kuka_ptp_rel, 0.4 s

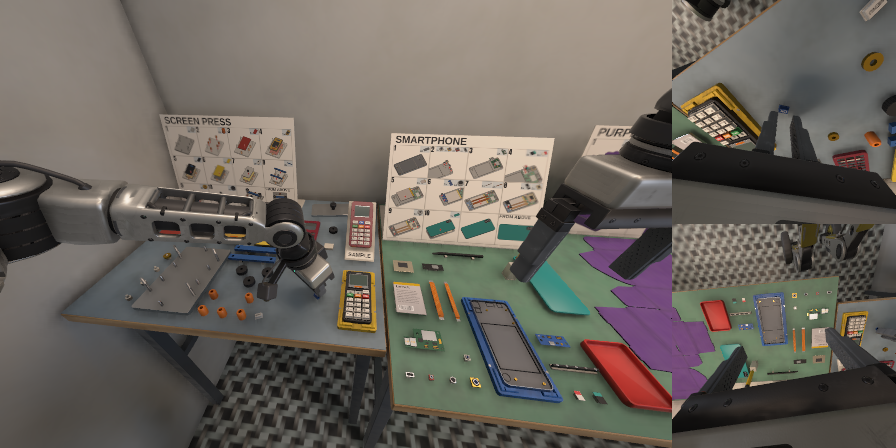R joints 104 73 -69 129 -64 113 -118, 289 -277 249, 0 0 -100, 0 100 0, 110. L joints 92 26 -107 103 81 -62 32, 439 30 30, 16 -18 -97, 74 67 0, 19. Torso joints 402. Base. Camera 127 -3 439, 80 -3 -60, -3 -100 0

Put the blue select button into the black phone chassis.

R: PTP_REL {A1 -0.07, A2 0.02, A3 -0.03, A4 0.06, A5 -0.08, A6 -0.07, A7 -0.01}
L: PTP_REL {A1 -0.58, A2 -0.14, A3 -0.23, A4 -0.04, A5 -0.61, A6 0.41, A7 -0.21}
